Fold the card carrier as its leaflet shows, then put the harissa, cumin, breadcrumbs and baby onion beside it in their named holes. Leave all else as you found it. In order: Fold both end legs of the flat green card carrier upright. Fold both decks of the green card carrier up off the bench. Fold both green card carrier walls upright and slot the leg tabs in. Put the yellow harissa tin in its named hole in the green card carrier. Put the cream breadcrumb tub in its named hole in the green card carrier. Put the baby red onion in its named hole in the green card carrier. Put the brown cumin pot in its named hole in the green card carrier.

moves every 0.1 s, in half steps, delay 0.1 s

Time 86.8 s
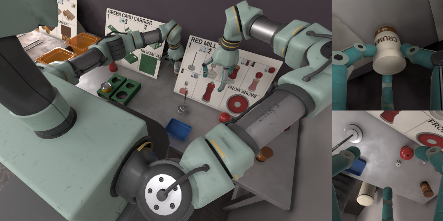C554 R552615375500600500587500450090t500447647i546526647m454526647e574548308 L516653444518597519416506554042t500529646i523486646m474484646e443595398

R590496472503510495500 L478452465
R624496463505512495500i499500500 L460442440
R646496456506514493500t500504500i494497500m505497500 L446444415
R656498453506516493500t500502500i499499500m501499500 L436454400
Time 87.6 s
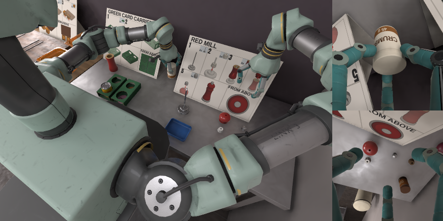C554 R588615365505600504580499440081t500451647i541524647m458524647e583550291 L505641425519596520416505554042t500529646i523486646m474484646e424592405

R658498451506516491500 L412484412
R656502453506516491500t500501500i499500500m501500500 L397488437
R649520455506516491500t500504499i494497499m506497499 L382492470
R638548458506518491500t500502500i499500500m501499500 L375494495
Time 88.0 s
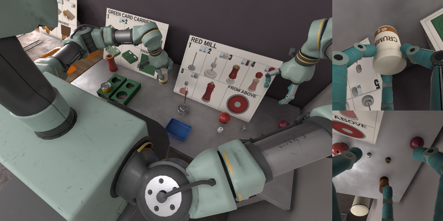C554 R613615358508599507574498433083t500450647i543524647m457525647e586554286 L492639411519596520416505554042t500529646i523486646m474484646e412592407

R611586466506518491500t500504500i496497500m504497500 L371494511
R582616472508518492500t500500501i502501500m498501500 L371494517
R555626482508516494500i501501500 L371494517
R537616485508512494500m498501500 L371494519
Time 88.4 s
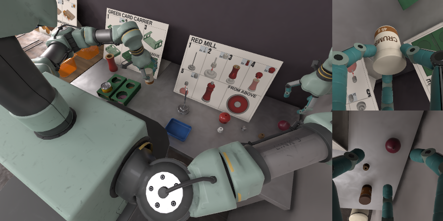C554 R633626353512599509568498427076t500454647i539523646m460523647e588562287 L473638411519596519416506554042t500529646i523486646m474484646e393592406

R525592490505510495500 L371496519
R517566492 L372496522
R507540496 L373500524
R502518499502502499500 L377504527
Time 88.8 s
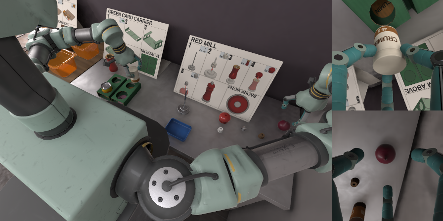C554 R638643351515598511563499422079t500452647i541524646m459524647e589572287 L453638415519596519416506554042t500529646i523486646m474484646e373591401

L387506528
L403508524
L424506519
L444504514
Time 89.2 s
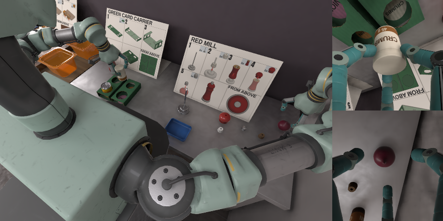C554 R639645351516598512562499422079t500452647i541524646m459524647e589574287 L435639419519596519416506554042t500529646i523486646m474484646e356590392

L467500508t500485494i482509492m517513492
hold
hold
hold
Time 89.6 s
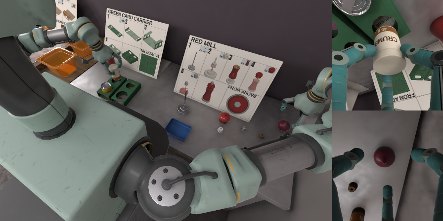C554 R639645351516598512562500422079t500452647i541524646m459524647e589574287 L429640421518596519416506554042t500529646i523486646m474484646e351589388

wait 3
R497496497 L501498498
hold
hold
L500498500
hold
R499496498
hold
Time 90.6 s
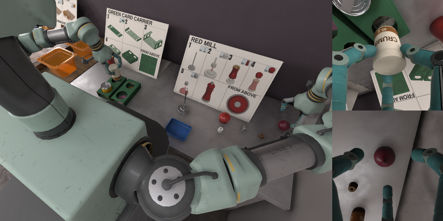C554 R639645351516598512562499422079t500452647i541524646m459524647e589574287 L429640421518597519416506554042t500530646i522486646m473485646e351589389

L499498498i484510492m518512492
L494502492
L490508489
L489520489
L490530491
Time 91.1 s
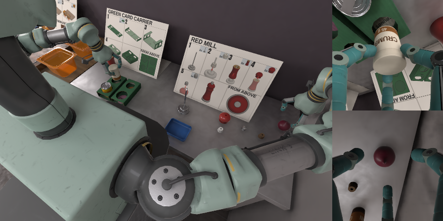C554 R639645351516598512562500422079t500452647i541524646m459524647e589574287 L428641421518597519416506554042t500530646i523486646m474484646e350589388

L493540494
L497542497
L499538498
L499534498
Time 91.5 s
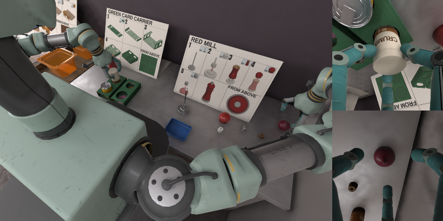C554 R639645351516598512562499422079t500452647i541524646m459524647e589574287 L427646420518597519416506554042t500530646i523486646m474484646e349591387

L499524498
L498518499t500488496i487507495m514509495
L498510499t500496499i496503499m505503499
Lt500501500i501500500m499500500
